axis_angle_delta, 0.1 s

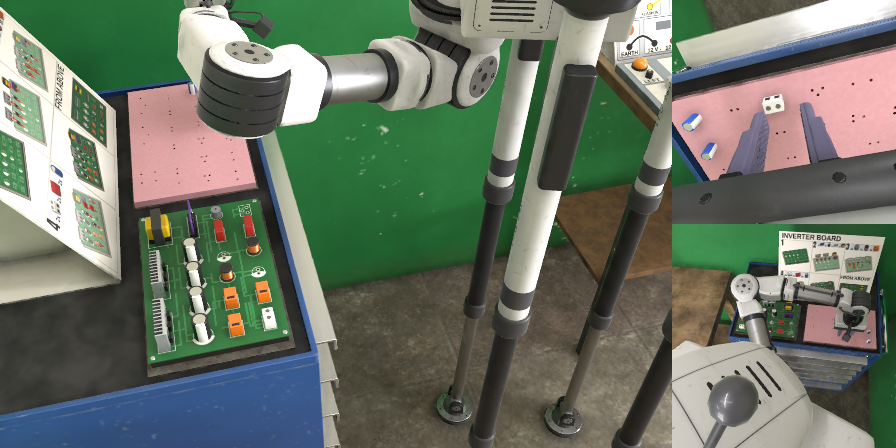R 612 -94 1027, 0 0 -100, -32 95 0, 32. Base. Camera 308 914 1732, 8 -71 -70, -100 -10 -2

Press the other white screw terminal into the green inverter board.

position: 0.4 -1.0 -1.3; rotation: -0.50 -0.86 0.10 0.1
base: 0.0 0.0 0.0
